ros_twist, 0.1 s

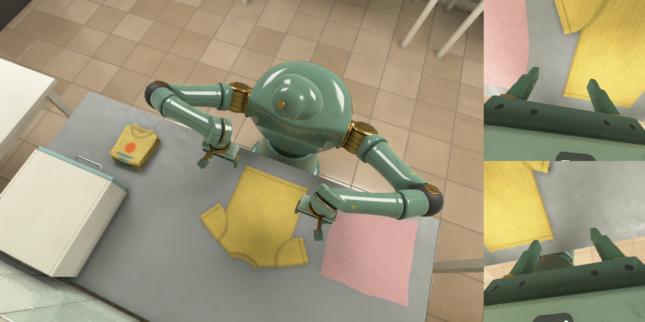R 440 -181 172, 0 0 -100, 0 -100 0, 86. L 499 166 126, -1 0 -100, 0 -100 0, 85. Base. Camera 760 42 1060, -35 -17 -92, -39 92 -2

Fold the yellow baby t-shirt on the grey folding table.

right_twist: {linear: {x: -0.043, y: 0.177, z: -0.042}, angular: {x: -0.06, y: 0.07, z: 0.08}}
right_gripper: {position: 0.079}
left_twist: {linear: {x: 0.086, y: 0.033, z: -0.015}, angular: {x: -0.01, y: -0.04, z: 0.00}}
left_gripper: {position: 0.077}
cmd_vel: {linear: {x: 0.000, y: 0.000}, angular: {z: 0.00}}
